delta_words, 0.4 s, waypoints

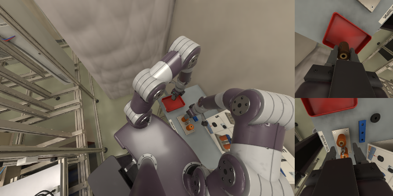R 305 687 210, 0 100 1, 93 0 37, 56. L 224 700 375, 0 100 -1, -75 0 -66, 37. Base. Camera 1689, 0 89 46, 100 0 0

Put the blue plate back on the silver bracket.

R right 72 down 14 away 33 tipaway 0 L right 1 away 1 close 13 B500500500
